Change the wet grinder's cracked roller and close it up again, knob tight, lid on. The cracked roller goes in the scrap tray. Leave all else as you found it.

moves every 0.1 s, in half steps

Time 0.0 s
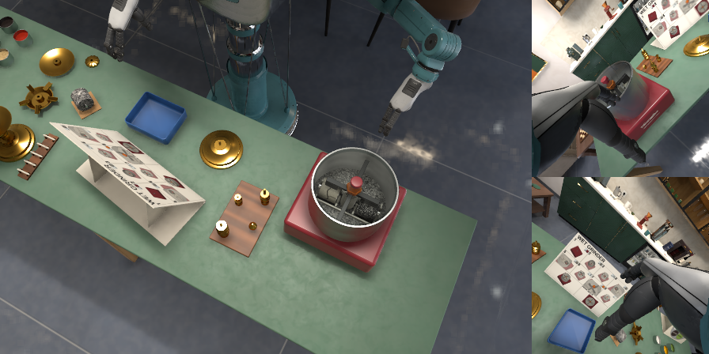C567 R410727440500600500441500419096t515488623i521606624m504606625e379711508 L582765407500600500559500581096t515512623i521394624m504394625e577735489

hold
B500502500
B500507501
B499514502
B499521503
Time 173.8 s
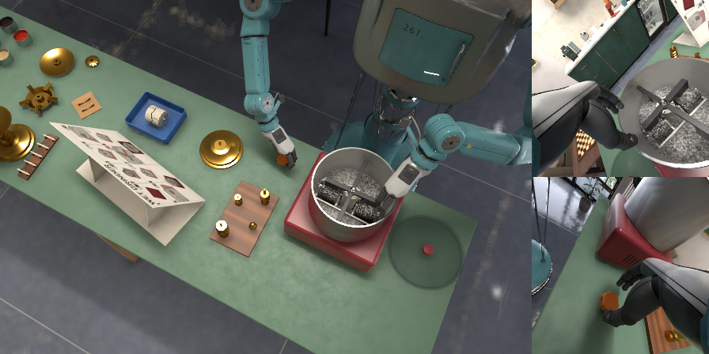C567 R507830409500600500560500420056t515512625i521582626m504582625e491736481 L573766349498600505565497576055t515489624i521418625m504418625e660741369

R500510498 L563502472494532499500
R500510500 L561502471494532499500
R500508502 L559504471494532499500
R502508500 L557504470496530499500
R502510500 L557506470498530498500
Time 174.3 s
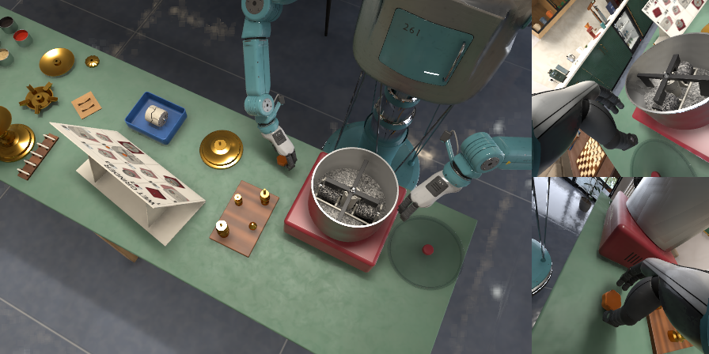C567 R507832409500600500560500420056t515512625i521582626m504582625e492738480 L589767341500600500584500555055t515489624i521418625m504418625e679735369

R500510500 L557510470500532498500
R498510500 L558514473500532500500
R498510500 L559512471502530500500
R500510500 L557510470500530500500
R500508500 L550510473500528500500
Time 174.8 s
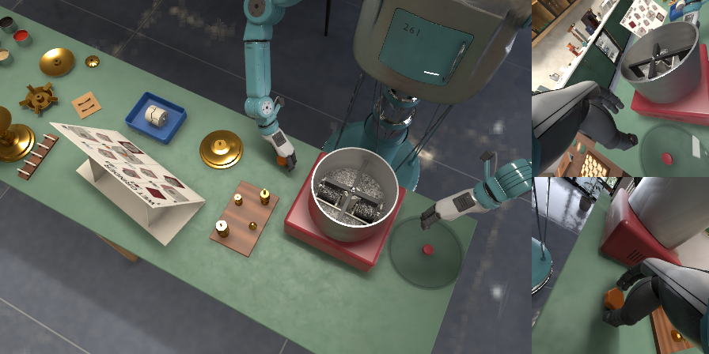C567 R507835409500600500560500420056t515512625i521582626m504582625e493740480 L604770333500600500596500530055t515489624i521418625m504418625e691729370

R500506500 L543510480500524500500
R498504500 L531506486500518500500
R500504500 L524504491500512500500
R500502500 L513502494
hold
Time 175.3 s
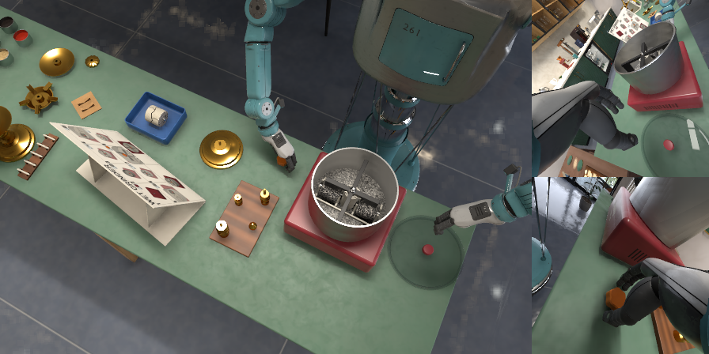C567 R507836409500600500560500420056t515512625i521582626m504582625e494741479 L611771330500600499599500516055t515489624i521418625m504418625e695726371

hold
hold
Rt500505500i500495500m500495500
hold
Ri500495500
Rt500504500i500495500m500496500
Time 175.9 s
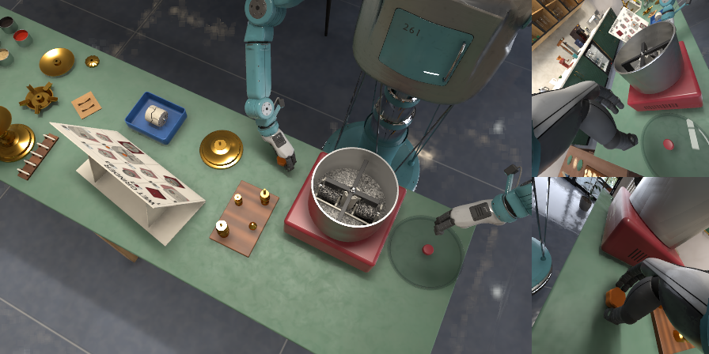C567 R507836409500600500560500420046t515516625i521577626m504578625e494741479 L611771330500600500599500516055t515489624i521418625m504418625e695726371

Rt500504500i500495500m500496501
Rt500504500i500494500m500496501
Rt500504500i500494500m500495500
Rt500504500i500494500m500494500
Rt499500500i500499500m500494500
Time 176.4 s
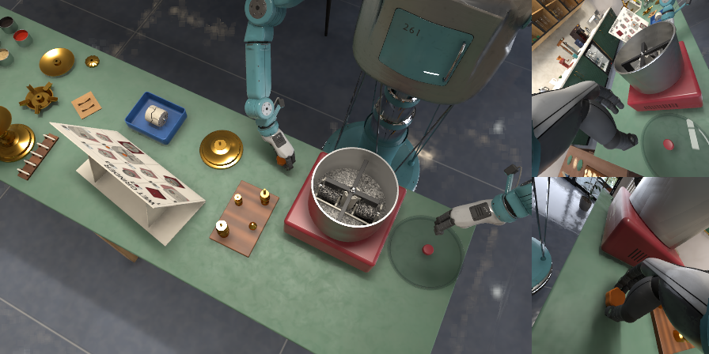C567 R507836409500600500560500420035t515520625i521570626m505570626e494741479 L611771330500600500599500516055t515489624i521418625m504418625e695726371

Rm500494500
Rt500509498i500493498m500498498
Rt502525494i500484496m500495497
Rt503530491i500481494m500493496
hold
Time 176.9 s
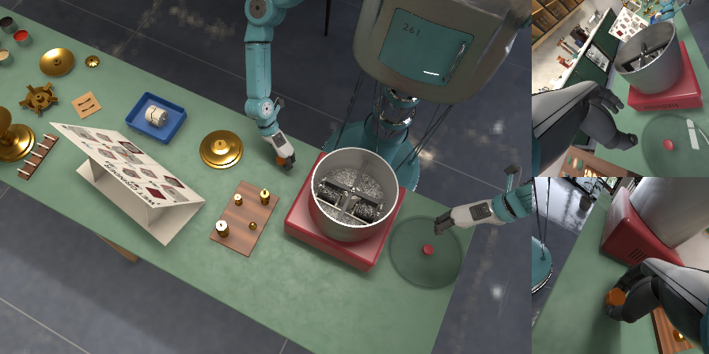C567 R507836409500600500560500420032t515522624i522568625m504569625e494741479 L611771330500600500599500516055t515489624i521418625m504418625e695726371

Rt503528491i499481494m500491497
Rt503528491m500490497
Rt503529491i498480493
hold
Rt504530490i498479493
R500498500t504532490i499478493m500489497
